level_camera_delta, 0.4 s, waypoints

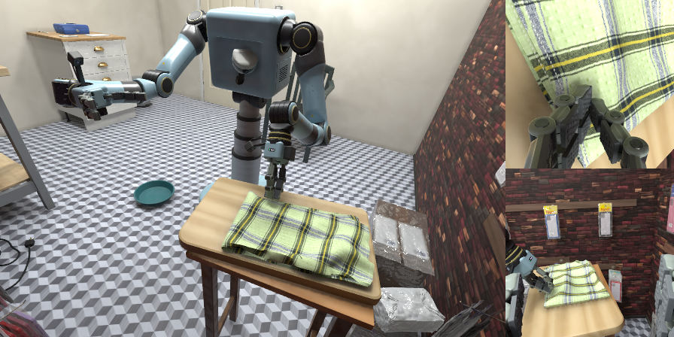R -291 193 554, 87 -9 -49, -49 1 -87, 104. L 79 411 511, -10 82 -57, -56 -52 -65, 0. Camera 1174, 4 54 84, 100 -7 0

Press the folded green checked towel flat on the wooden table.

R500500500 L499503500500500500500
